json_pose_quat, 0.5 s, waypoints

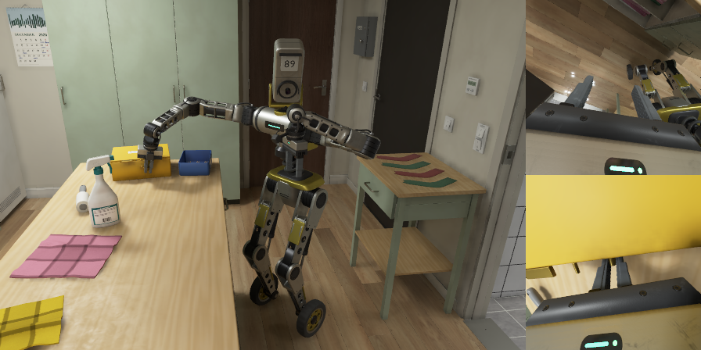R 525 -429 54, 7 -23 -97, -86 47 -17, 11. L 359 330 222, 0 1 -100, -40 -92 -1, 70. Base. Camera 1404 1195 746, -66 -65 -37, -70 71 1
{"right": {"position": [0.525, -0.429, 0.054], "rotation": [0.029, 0.500, -0.857, 0.118], "gripper": 0.011}, "left": {"position": [0.359, 0.330, 0.222], "rotation": [0.003, -0.979, 0.204, 0.000], "gripper": 0.070}, "base": [0.000, 0.000, 0.000]}

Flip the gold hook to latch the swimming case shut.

{"right": {"position": [0.524, -0.428, 0.067], "rotation": [0.040, 0.502, -0.858, 0.106], "gripper": 0.009}}
